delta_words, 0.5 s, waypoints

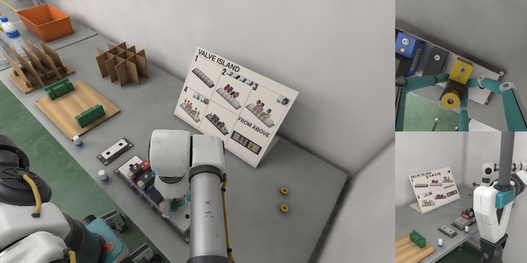R -53 635 270, -3 100 5, 69 6 -73, 18, tips 0 -30 198, 6 6 196, 0 7 197. Base. Camera 696, 2 75 66, 100 -2 0

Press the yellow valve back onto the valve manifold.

R right 1 down 9 tipaway 0 open 10t500534490i472482484m528477481 B500500500
